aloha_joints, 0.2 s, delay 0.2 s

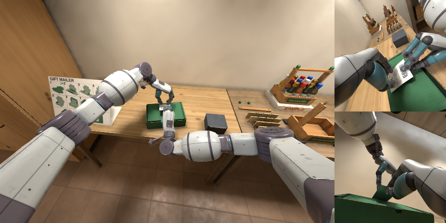R joints 75 32 -100 98 -59 -93 126, 760 -56 907, 96 0 -27, 26 -23 94, 0, tips 22 45 154, 26 61 154, 8 56 78. L joints 86 16 -61 63 88 -73 -55, 825 -57 908, 0 -2 -100, 0 100 -2, 24, tips 21 -36 153, 30 -80 155, 6 -80 154. Torso joints 488. Base. Head -6 45. Camera 192 -8 1455, 70 -7 -71, -10 -99 0
[1.493, 0.283, -1.060, 1.104, 1.539, -1.268, -0.951, 0.20, 0.021, -0.036, 0.153, 0.030, -0.080, 0.155, 0.006, -0.080, 0.154, 1.313, 0.560, -1.739, 1.717, -1.023, -1.621, 2.195, 0.00, 0.022, 0.045, 0.154, 0.026, 0.061, 0.154, 0.008, 0.056, 0.078, 0.488, 0.000, 0.000, 0.000, -0.103, 0.787]

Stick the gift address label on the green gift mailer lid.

[1.493, 0.282, -1.060, 1.104, 1.539, -1.268, -0.951, 0.21, 0.021, -0.035, 0.153, 0.030, -0.081, 0.155, 0.006, -0.081, 0.154, 1.311, 0.566, -1.742, 1.721, -1.029, -1.616, 2.201, 0.00, 0.024, 0.056, 0.150, 0.026, 0.058, 0.153, 0.008, 0.056, 0.078, 0.488, 0.000, 0.000, 0.000, -0.104, 0.787]
